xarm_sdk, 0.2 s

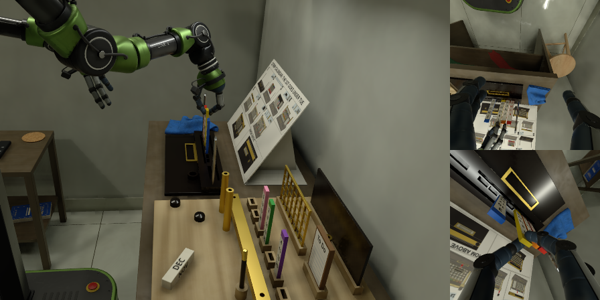R 554 197 952, 1 28 -96, -78 61 17, 13, tips 0 -8 145, 12 8 144, -12 38 146. L 232 296 959, 48 0 -88, 0 100 -1, 126, tips 0 72 146, 12 -71 147, -12 -71 147. Base. Camera 414 -915 1423, 16 86 -48, 99 -14 7
right.set_servo_cartesian([554.2, 196.7, 952.1, 169.7, 13.1, -130.3])
right.set_gripper_position(90)
right.move_thumb(0.0, -7.6, 144.8)
right.move_index(11.5, 7.8, 144.4)
right.move_middle(-11.5, 37.9, 146.5)
left.set_servo_cartesian([232.2, 296.0, 959.2, -179.6, 28.6, -179.6])
left.set_gripper_position(847)
left.move_thumb(0.0, 71.9, 145.5)
left.move_index(11.5, -71.0, 146.7)
left.move_middle(-11.5, -70.7, 146.5)
base.move(0.0, 0.0, 0.0)

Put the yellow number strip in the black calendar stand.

right.set_servo_cartesian([554.5, 195.8, 944.3, 169.7, 13.1, -130.3])
right.set_gripper_position(0)
right.move_thumb(0.0, 3.6, 139.9)
right.move_index(11.5, -10.9, 134.7)
right.move_middle(-11.5, 37.6, 146.4)
left.set_servo_cartesian([232.1, 295.9, 959.2, -179.7, 28.6, -179.6])
left.set_gripper_position(845)
left.move_thumb(0.0, 71.8, 145.1)
left.move_index(11.5, -70.3, 146.9)
left.move_middle(-11.5, -70.5, 147.0)
base.move(0.0, 0.1, 0.0)
